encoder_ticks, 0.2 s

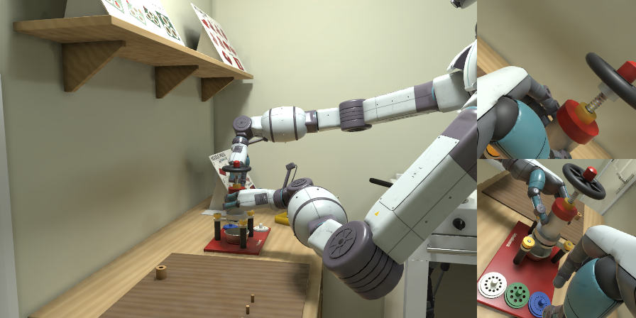R joints 91 38 -78 50 117 -80 -87, 836 -313 168, 0 0 -100, -5 100 0, 15, tips 22 33 153, 23 83 155, 9 54 93. L joints 54 18 -66 99 -27 -66 151, 769 -126 151, 69 -64 -35, -68 -73 0, 42, tips 22 -27 153, 33 -89 155, 9 -90 154. Torso joints 525. Base. Camera 282 1089 457, 37 -92 -12, -93 -37 -1
3086,2479,1159,2612,3375,1133,1062,15,22,33,153,23,83,155,9,54,93,2657,2254,1296,3171,1738,1300,3766,42,22,-27,153,33,-89,155,9,-90,154,525,0,0,2048

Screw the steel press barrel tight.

3086,2478,1159,2611,3375,1132,1061,15,22,33,153,23,84,155,9,54,93,2668,2277,1291,3175,1767,1357,3757,27,24,-57,146,32,-74,151,8,-75,150,525,0,0,2048
